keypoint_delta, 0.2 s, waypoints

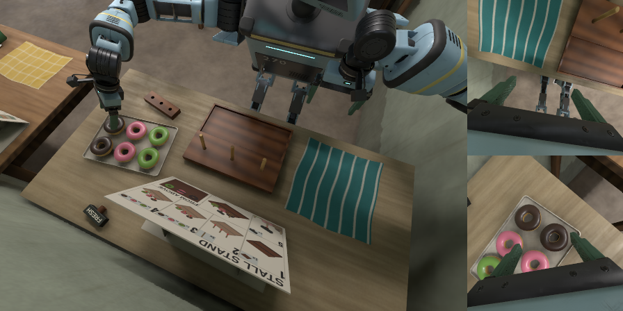R -440 612 440, -38 89 -24, -55 -1 84, 96. L 282 482 388, 1 100 0, -94 1 35, 110. Base. Camera 1509, 0 91 42, 100 0 0

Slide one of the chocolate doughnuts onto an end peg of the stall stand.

R492519508490496496496498500 L500500500 B500500500
